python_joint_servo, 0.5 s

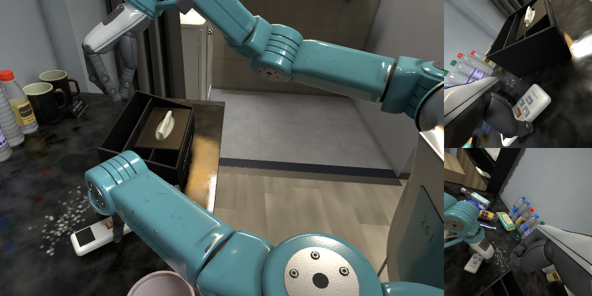R joints 105 27 -45 69 67 -93 8, 684 -187 278, -3 5 -100, 89 45 0, 0, tips 15 42 124, 22 52 126, 4 50 125. L joints 98 -16 -82 23 79 -49 -16, 710 -98 33, 11 9 -99, -62 78 0, 44, tips 16 -16 125, 21 -74 125, 4 -75 125. Torso joints 144. Camera 491 264 514, 2 -80 -60, -100 -6 4
right.servo_j([1.836, 0.463, -0.786, 1.196, 1.170, -1.616, 0.132])
right.gripper.move(0.000)
right.move_thumb(0.015, 0.042, 0.124)
right.move_index(0.022, 0.052, 0.126)
right.move_middle(0.004, 0.050, 0.125)
left.servo_j([1.715, -0.279, -1.432, 0.409, 1.377, -0.854, -0.275])
left.gripper.move(0.044)
left.move_thumb(0.016, -0.016, 0.125)
left.move_index(0.021, -0.074, 0.125)
left.move_middle(0.004, -0.075, 0.125)
torso.move(0.144)

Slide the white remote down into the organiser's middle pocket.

right.servo_j([1.839, 0.457, -0.793, 1.210, 1.149, -1.621, 0.181])
right.gripper.move(0.040)
right.move_thumb(0.015, 0.018, 0.124)
right.move_index(0.022, 0.077, 0.127)
right.move_middle(0.004, 0.075, 0.126)
left.servo_j([1.728, -0.208, -1.482, 0.583, 1.303, -0.844, -0.160])
left.gripper.move(0.029)
left.move_thumb(0.019, -0.054, 0.112)
left.move_index(0.020, -0.050, 0.119)
left.move_middle(0.005, -0.060, 0.121)
